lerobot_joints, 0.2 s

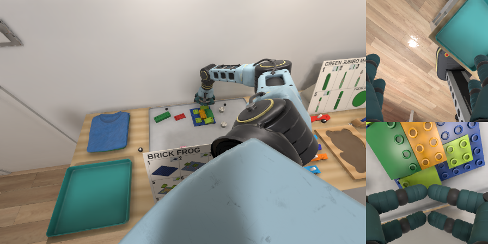R joints 34 75 -60 68 87 -62 -40, 396 -570 40, 0 0 -100, 86 51 -1, 0, tips 19 -7 109, 19 8 109, -19 8 109, -19 -9 109. L joints 78 64 -54 101 -91 115 -56, 456 340 370, 0 0 -100, 0 -100 0, 112, tips 19 66 131, 19 -66 131, -19 -66 131, -19 66 131. Torso joints 728. Base. Head -48 55. Camera 102 -54 677, 38 -43 -82, -74 -67 0
{"right_j1.pos": 34.0, "right_j2.pos": 74.7, "right_j3.pos": -60.2, "right_j4.pos": 67.7, "right_j5.pos": 86.8, "right_j6.pos": -62.1, "right_j7.pos": -40.5, "right_grip.pos": 0, "right_thumb_x.pos": 18.6, "right_thumb_y.pos": -7.0, "right_thumb_z.pos": 109.1, "right_index_x.pos": 18.6, "right_index_y.pos": 8.2, "right_index_z.pos": 108.7, "right_middle_x.pos": -18.6, "right_middle_y.pos": 8.1, "right_middle_z.pos": 109.0, "right_ring_x.pos": -18.6, "right_ring_y.pos": -8.5, "right_ring_z.pos": 109.2, "left_j1.pos": 77.8, "left_j2.pos": 64.4, "left_j3.pos": -54.4, "left_j4.pos": 100.5, "left_j5.pos": -90.9, "left_j6.pos": 115.1, "left_j7.pos": -55.7, "left_grip.pos": 100, "left_thumb_x.pos": 18.6, "left_thumb_y.pos": 66.1, "left_thumb_z.pos": 131.0, "left_index_x.pos": 18.6, "left_index_y.pos": -66.1, "left_index_z.pos": 131.0, "left_middle_x.pos": -18.6, "left_middle_y.pos": -66.1, "left_middle_z.pos": 131.0, "left_ring_x.pos": -18.6, "left_ring_y.pos": 66.1, "left_ring_z.pos": 131.0, "t1.pos": 727.8, "forward.pos": 0.0, "left.pos": 0.0, "turn_left.pos": 0.0, "pan.pos": -48.0, "tilt.pos": 54.9}

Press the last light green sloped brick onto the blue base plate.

{"right_j1.pos": 36.9, "right_j2.pos": 74.2, "right_j3.pos": -63.0, "right_j4.pos": 67.8, "right_j5.pos": 86.7, "right_j6.pos": -62.3, "right_j7.pos": -57.5, "right_grip.pos": 0, "right_thumb_x.pos": 18.6, "right_thumb_y.pos": -6.0, "right_thumb_z.pos": 109.1, "right_index_x.pos": 18.6, "right_index_y.pos": 7.2, "right_index_z.pos": 108.7, "right_middle_x.pos": -18.6, "right_middle_y.pos": 7.1, "right_middle_z.pos": 109.0, "right_ring_x.pos": -18.6, "right_ring_y.pos": -7.5, "right_ring_z.pos": 109.2, "left_j1.pos": 77.8, "left_j2.pos": 64.4, "left_j3.pos": -54.4, "left_j4.pos": 100.5, "left_j5.pos": -90.9, "left_j6.pos": 115.1, "left_j7.pos": -55.7, "left_grip.pos": 100, "left_thumb_x.pos": 18.6, "left_thumb_y.pos": 66.1, "left_thumb_z.pos": 131.0, "left_index_x.pos": 18.6, "left_index_y.pos": -66.1, "left_index_z.pos": 131.0, "left_middle_x.pos": -18.6, "left_middle_y.pos": -66.1, "left_middle_z.pos": 131.0, "left_ring_x.pos": -18.6, "left_ring_y.pos": 66.1, "left_ring_z.pos": 131.0, "t1.pos": 727.7, "forward.pos": 0.0, "left.pos": -0.1, "turn_left.pos": 0.0, "pan.pos": -47.9, "tilt.pos": 54.9}
